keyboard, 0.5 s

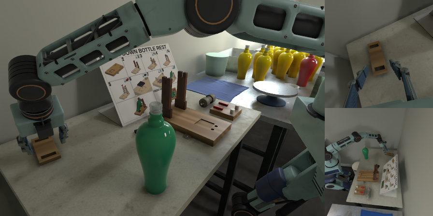R -336 359 472, -32 85 42, 79 -1 62, 76. Base. Camera 420, 1 45 89, 100 -2 0

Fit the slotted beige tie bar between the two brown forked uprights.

> a1 s1
